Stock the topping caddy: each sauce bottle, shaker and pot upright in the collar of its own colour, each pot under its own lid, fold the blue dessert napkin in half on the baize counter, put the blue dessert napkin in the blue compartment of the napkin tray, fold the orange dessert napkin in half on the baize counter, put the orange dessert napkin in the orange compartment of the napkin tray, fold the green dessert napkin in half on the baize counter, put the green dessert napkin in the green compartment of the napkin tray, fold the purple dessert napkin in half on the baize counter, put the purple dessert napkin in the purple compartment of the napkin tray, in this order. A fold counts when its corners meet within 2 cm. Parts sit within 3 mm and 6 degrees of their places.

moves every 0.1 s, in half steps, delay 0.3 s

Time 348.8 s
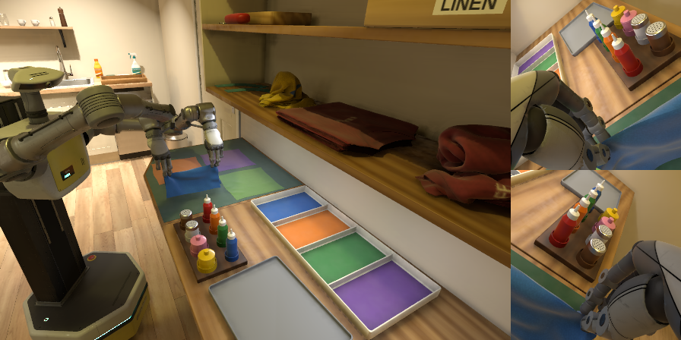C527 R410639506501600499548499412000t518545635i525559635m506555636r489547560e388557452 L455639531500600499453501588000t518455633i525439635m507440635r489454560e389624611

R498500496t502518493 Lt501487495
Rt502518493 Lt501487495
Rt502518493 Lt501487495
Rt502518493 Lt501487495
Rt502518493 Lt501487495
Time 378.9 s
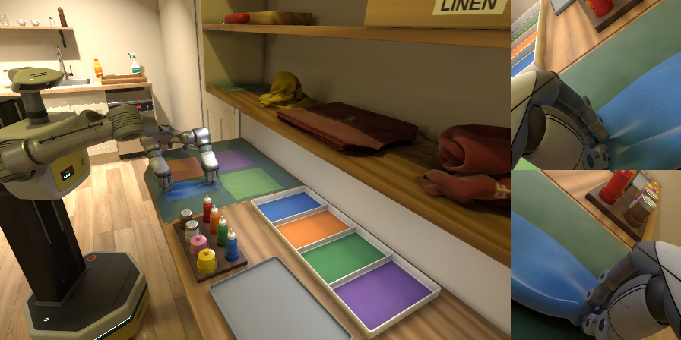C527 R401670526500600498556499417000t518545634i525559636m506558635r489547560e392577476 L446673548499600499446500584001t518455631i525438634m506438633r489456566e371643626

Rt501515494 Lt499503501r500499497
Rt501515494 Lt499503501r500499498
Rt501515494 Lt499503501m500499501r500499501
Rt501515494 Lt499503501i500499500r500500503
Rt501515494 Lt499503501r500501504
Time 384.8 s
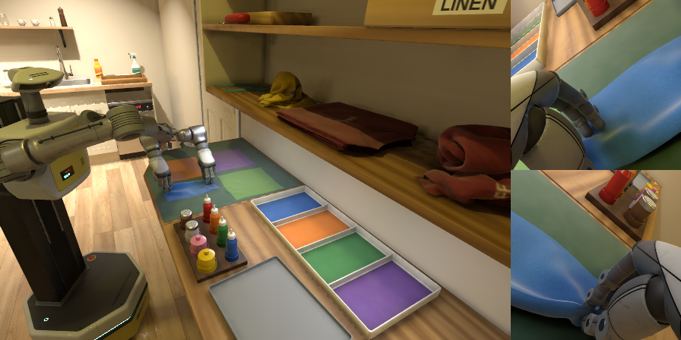C527 R401670526500600498556499417000t518545634i525559636m506558635r489547560e392577476 L442673555501600498446502584045t514480634i525419636m507419635r489457571e365643633

Rt501515494
Rt501515494
Rt501515494 L500504496t500497500i499502500m500503500
Rt501515494 L501504492t501494500i499506500m500506500
Rt501515494 L503504490t502490500i500509500m500509500
Rt501515494 L505504488t502488500i500510500m500511500
Rt501515494 L505504488t502489500i500510500m500510500
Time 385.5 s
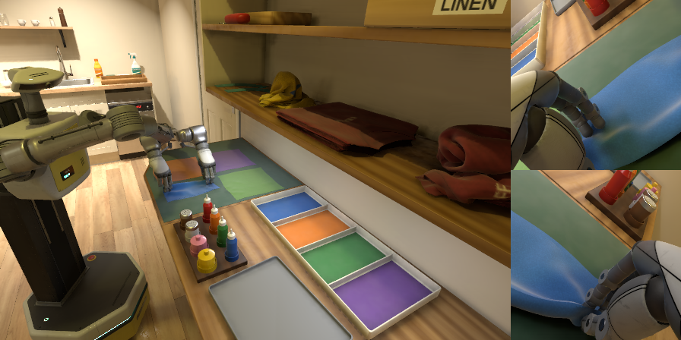C527 R401670526500600498556499417000t518545634i525559636m506558635r489547560e392577476 L442673554501600498446502584045t513481634i526419635m507420635r489457571e366643632

Rt501515494 L505504488t502490500i500503500m500504500
Rt501515494 L503504490t501495500i500503501m500503501
Rt501515494 L503504490t501495500i500502501
Rt501515494 L501504492t501495499i500501500m500502500
Rt501515494 Lt501486496i499505498m500505498r500500497
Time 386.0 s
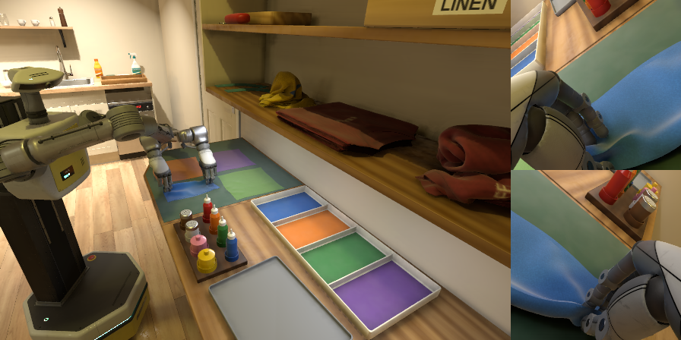C527 R401670526500600498556499417000t518545634i525559636m506558635r489547560e392577476 L443673552500600498446502584022t515470635i526431635m507432635r489457571e368643630

Rt501515494 Lt502482495i499507498m500507497
Rt501515494 Lt501487497i499505499r500500497
Rt501515494 Lt500494498m500503499r500500497
Rt501515494 Lt499498500i500501500m500501500r500500497
Rt501515494 Lt499501500i501500500r500500497
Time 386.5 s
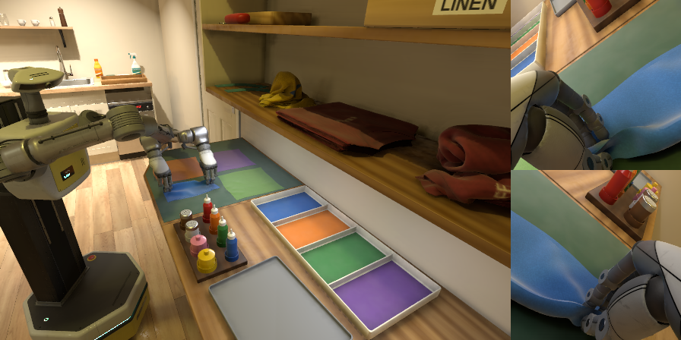C527 R401670526500600498556499417000t518545634i525559636m506558635r489547560e392577476 L444673551501600498446502584004t517458632i525437634m507439633r489457569e368644629

Rt501515494 Lt499503501i501499500m500499501r500499497
Rt501515494
Rt501515494 L498500498t499503501i500499501r500499499
Rt501515494 Lt499503501i500498501r500500501
Rt501515494 Lt499503501m500499501r500500503
Rt501515494
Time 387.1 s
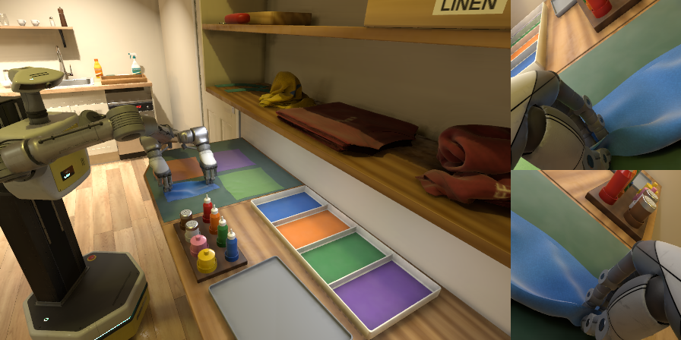C527 R401670526500600498556499417000t518545634i525559636m506558635r489547560e392577476 L444673551501600498446502584006t517461633i525438634m507439634r489455564e368644630

Rt501515494 Lr500500503
Rt501515494
Rt501515494 Lt500498500i500500501m500501500r500501502
Rt501515494 Lt500492498i500503499m500503499r500500499
Rt501515494 Lt501486495i499506498m500506497r500500497
Rt501515494 Lt501486495i499507497m499506497
Rt501515494 Lt501489496i499505499r500500497
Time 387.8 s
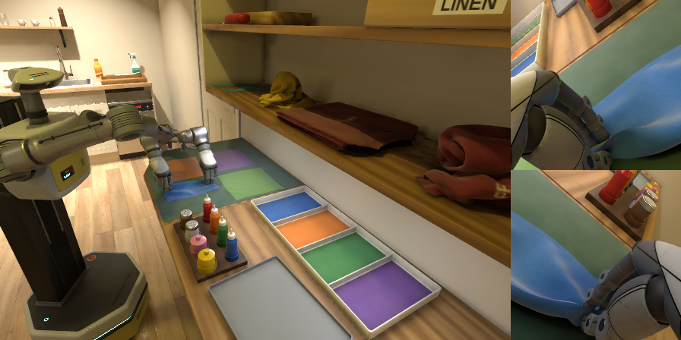C527 R401670526500600498556499417000t518545634i525559636m506558635r489547560e392577476 L444673551501600498446502584006t517461633i525438635m507439634r489456568e368644630

Rt501515494 Lt500490496r500499497
Rt501515494 Lt500490496m500505498
Rt501515494 L498498498t500489496r500499497
Rt501515494 L498496498t500489496i499504498m500505498r500499498
Rt501515494 L498494500t500489496
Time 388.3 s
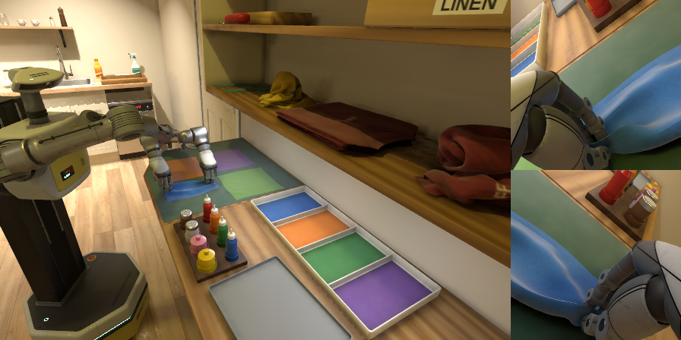C527 R401670526500600498556499417000t518545634i525559636m506558635r489547560e392577476 L444673551501600498446502584000t518457632i525441634m506441633r489455563e368644630

Rt501515494 L498492500t500489496i500505498m500506498r500499499
Rt501515494 L498488498t500489496
Rt501515494 L498484498t500489497
Rt501515494 L498484498t501489496
Rt501515494 L500488498t501488496
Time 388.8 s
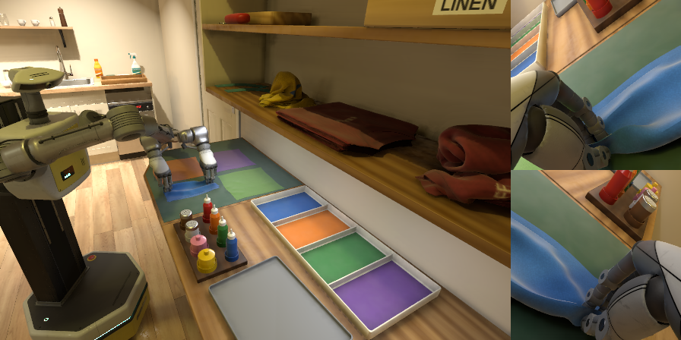C527 R401670526500600498556499417000t518545634i525559636m506558635r489547560e392577476 L444672551501600498446502584000t518457632i525441634m507441634r489454561e368643630

Rt501515494 L500492498t501488496
Rt501515494 Lt501488496
Rt501515494 Lt501488496
Rt501515494 Lt501488496m499507497
R498494496498500498500t501515494 L498494498498500498500t501488495i498506498
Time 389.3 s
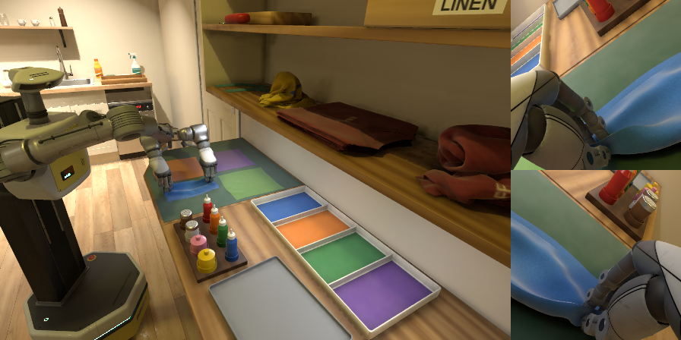C527 R401670526500600498556499417000t518545634i525559636m506558635r489547560e392577476 L444670551501600498446502584000t518456633i526441634m507441634r489454560e369642630

R500486494496498496500t501515494 L500486496496498496500t501488496
R501474492492498493500t501515494 L501474492492498495500t501488495
R503464490487498491500t501515494 L505462488487498491500t501488495
R503454486483496489500t501515494 L507454486483496489500t501488495
R505448484481496487500t501515494 L509450485481496487500t501488495
R507446482481496485500t501515494e475460524 L509448481479496487500t501488496
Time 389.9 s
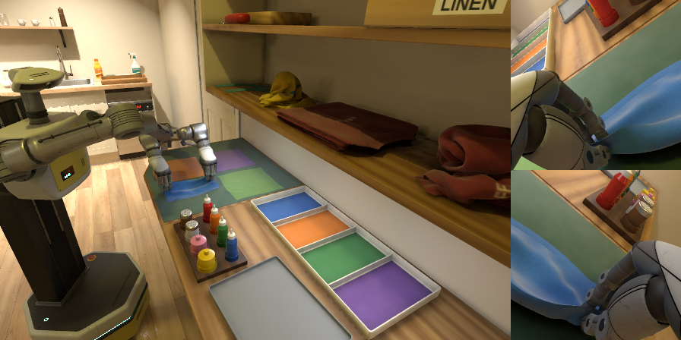C527 R402666525504600494557493418000t518545634i525559636m506558635r489547560e391573478 L445666550504600494446507584000t518456633i525440634m506442635r489454560e368642630

R509450481481498485500t501515494e468452532 L511452479479498487500t501488496
R513452481479500485500t501515494e464452534 L511454481479500485500t501488496
R513452481479500485500t501515494e464460534 L513452481479500485500t501488495
R513452483479500485500t501515494e466466530 L513452479479500485500t501488495m500507497
R519452483479500485500t501515494e472474526 L517454481479500485500t501488495
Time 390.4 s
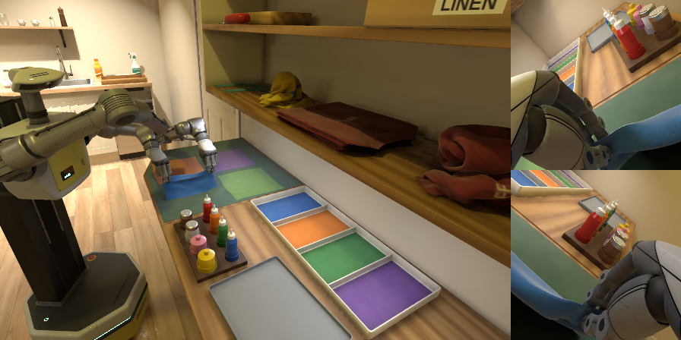C527 R405654520516596478557473423000t518545634i525559636m506558635r489547560e383561484 L448654545515596477445528579000t518456633i525440634m506442635r489454560e367644630

R525456484481500485500t501515494m500492496e485488517 L523458485481500487500t501488496
R529464490485500487500t501515494e497500508 L531462488485500489500t501488496
R536468494487500489500t501515494e502508506 L537466490487500491500t501488496
R542472495487500491500t501515494e504512506 L542470495487500491500t501488495i499507498
R546474499487500491500t501515494e506518508 L544474499487500491500t501488495
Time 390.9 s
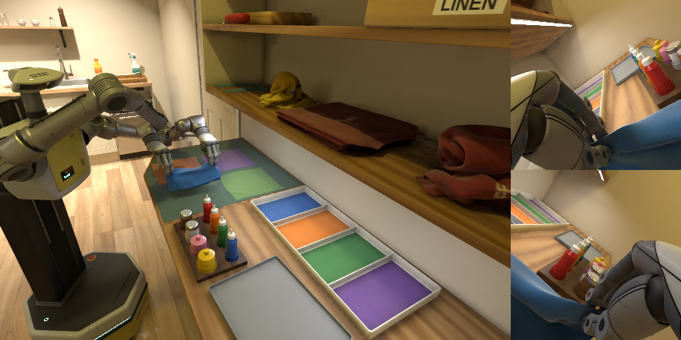C527 R411641516528588462553453429000t518545634i525559635m506558635r489547560e377555489 L454642540526588460450548572000t518456633i525440634m506442635r489454560e369647627

R546478503487500491500t501515494e507522512 L546480503487498491500t501488495
R546484505489500491500t501515494 L549482507490498493500t501487495
R547488509t501515494 L549484511t501487496
R547490513t501515494 L547488515t501487495
R549494517t501515494e512530507 L545492517500500498500t501487495
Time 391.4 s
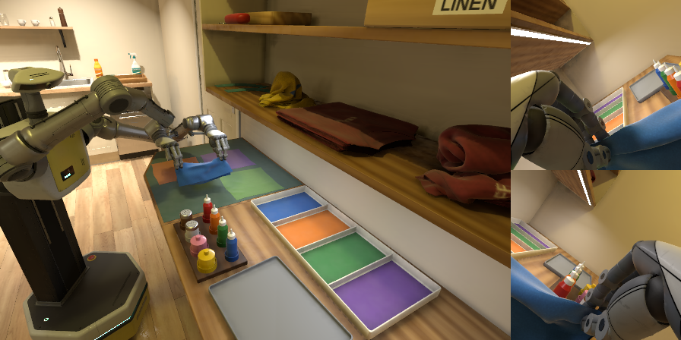C527 R423635516534581452548441435000t518545634i525559635m507558635r489547560e378558491 L466636540533581451454559566000t518456633i525441635m506442635r489454560e373647622

R549498521t501515494 L545494521t501487495m500508496
R552500523t501515494 L548496523t501487495
R552498523t501515494 L550498523t501487495
R550496523t501515494e507540518 L549498521t501487495
R545498521t501515494e509544515 L547498517t501487495
